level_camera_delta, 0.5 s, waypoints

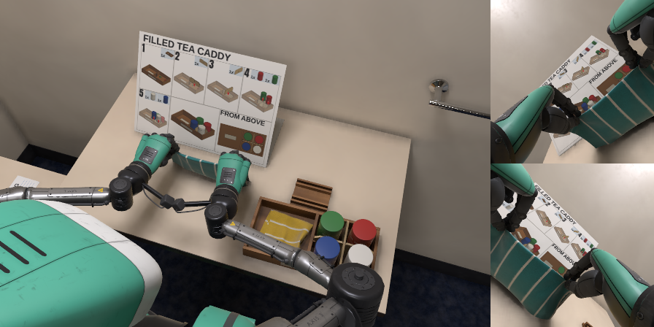R -32 958 660, 20 74 64, 8 -66 75, 0, tips 15 38 125, 24 49 125, 7 49 126, -10 43 56, -22 42 51. L -196 958 710, 20 75 64, -35 66 -66, 0, tips 15 -38 125, 24 -48 125, 6 -49 126, -10 -43 56, -22 -41 51. Base. Camera 1072, 0 82 57, 100 0 0

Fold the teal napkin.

R481516444501501500500t501514495i498494498m499494497r500499500l500500500 L482515445501500500500t501486495i497507497m499507496r500500500l501501501 B500500500
